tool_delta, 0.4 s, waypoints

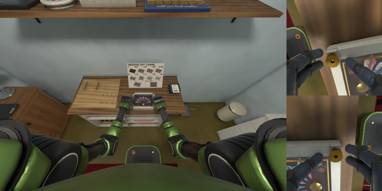R 121 916 436, 1 100 -4, 7 -4 -100, 38, tips 0 -28 145, 12 27 147, -12 27 147. L -118 917 438, -1 100 -4, 32 4 95, 37, tips 0 27 145, 12 -27 147, -12 -27 147. Base. Head 0 57. Camera 1786, 0 85 53, 100 0 0

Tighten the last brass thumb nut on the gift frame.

R500499500500500500480t500511500i500488500m500487500 L500500500500500500479t500489501i500513500m500512500 B500500500
